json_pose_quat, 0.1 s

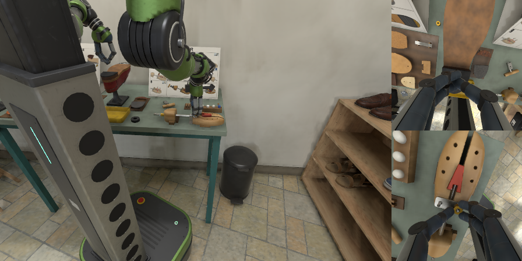R 360 -117 859, 0 0 -100, -65 -76 0, 7, tips 0 -13 145, 12 11 147, -12 10 146. L 310 367 1027, 0 0 -100, 54 -84 0, 0, tips 0 0 142, 12 0 145, -12 -2 145. Base. Camera -292 -503 1265, 72 42 -56, 52 -86 2
{"right": {"position": [0.360, -0.117, 0.859], "rotation": [0.001, -0.939, 0.344, -0.001], "gripper": 0.007, "thumb": [0.000, -0.013, 0.145], "index": [0.012, 0.011, 0.147], "middle": [-0.012, 0.010, 0.146]}, "left": {"position": [0.310, 0.367, 1.027], "rotation": [0.001, 0.960, 0.280, -0.001], "gripper": 0.000, "thumb": [0.000, 0.000, 0.142], "index": [0.012, 0.000, 0.145], "middle": [-0.012, -0.002, 0.145]}, "base": [0.000, 0.000, 0.000]}

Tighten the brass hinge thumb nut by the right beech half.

{"right": {"position": [0.361, -0.117, 0.860], "rotation": [0.001, -0.939, 0.343, -0.001], "gripper": 0.004, "index": [0.012, 0.012, 0.147]}, "left": {"gripper": 0.001, "thumb": [0.000, -0.019, 0.130], "index": [0.012, 0.017, 0.135], "middle": [-0.012, 0.015, 0.136]}}
